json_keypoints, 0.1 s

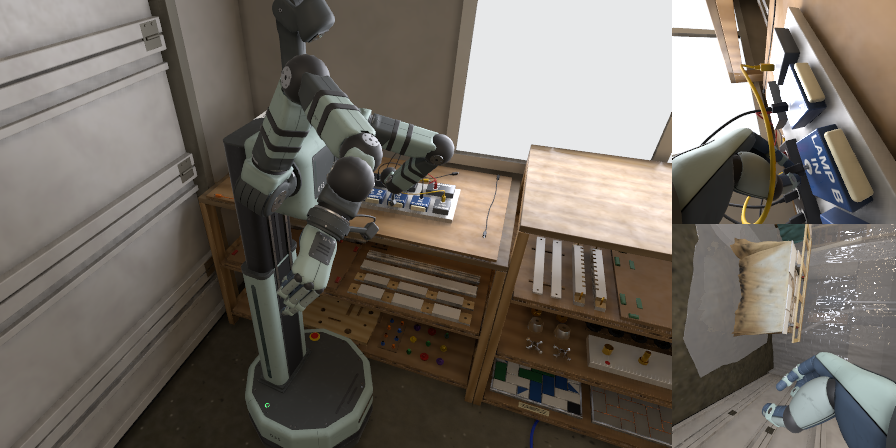R 354 -531 526, -55 -32 -77, 51 -86 0, 11, tips 13 22 104, 13 56 105, 6 37 62, -8 34 55. L 157 531 83, -48 48 -73, -69 -72 -2, 0, tips 11 -31 104, 13 -50 106, 6 -37 53, -9 -36 47. Base. Camera 641 -902 996, -39 71 -58, 89 46 -3
{"right": {"points": [420.1, -492.4, 618.9, 346.1, -517.7, 526.5, 361.9, -544.6, 526.5], "thumb": [12.8, 22.4, 104.4], "index": [12.8, 56.0, 105.2], "middle": [5.7, 36.6, 62.0], "ring": [-8.1, 33.7, 55.4]}, "left": {"points": [214.7, 473.7, 171.1, 149.6, 524.1, 83.2, 163.4, 538.6, 83.6], "thumb": [11.1, -31.0, 104.4], "index": [13.1, -49.7, 105.8], "middle": [5.6, -37.4, 53.1], "ring": [-8.6, -35.7, 47.1]}, "base": [0.0, 0.0, 0.000]}

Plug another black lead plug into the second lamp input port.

{"right": {"points": [420.0, -492.3, 619.1, 346.0, -517.6, 526.7, 361.8, -544.4, 526.7], "thumb": [12.6, 22.4, 104.4], "index": [12.8, 55.8, 105.2], "middle": [5.7, 36.6, 62.2], "ring": [-8.1, 33.7, 55.5]}, "left": {"points": [214.7, 473.8, 169.2, 149.7, 523.9, 81.1, 163.5, 538.4, 81.5], "thumb": [16.1, -60.6, 89.9], "index": [19.3, -19.3, 89.4], "ring": [-8.6, -35.7, 47.0]}, "base": [0.1, 0.2, 0.000]}
